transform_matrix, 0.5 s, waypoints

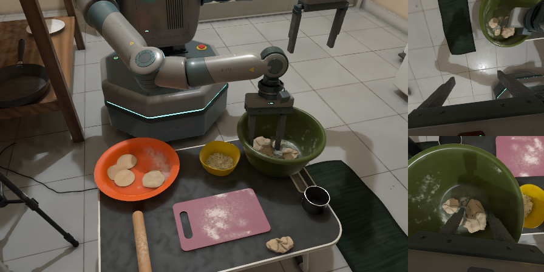R 652 201 299, 22 -5 -97, -21 -98 1, 72. L 470 407 513, 0 0 -100, 0 -100 0, 128. Camera 1256 -159 964, -71 20 -68, 27 96 1
right matrix: 0.954 -0.205 0.220 0.652 -0.198 -0.979 -0.054 0.201 0.227 0.007 -0.974 0.299; gripper: 0.072
left matrix: 1.000 0.001 -0.002 0.470 0.001 -1.000 -0.001 0.407 -0.002 0.001 -1.000 0.513; gripper: 0.128

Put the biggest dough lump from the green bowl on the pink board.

right matrix: 0.954 -0.205 0.220 0.653 -0.198 -0.979 -0.051 0.201 0.226 0.005 -0.974 0.285
left matrix: 1.000 0.001 -0.001 0.470 0.001 -1.000 0.000 0.407 -0.001 0.000 -1.000 0.513
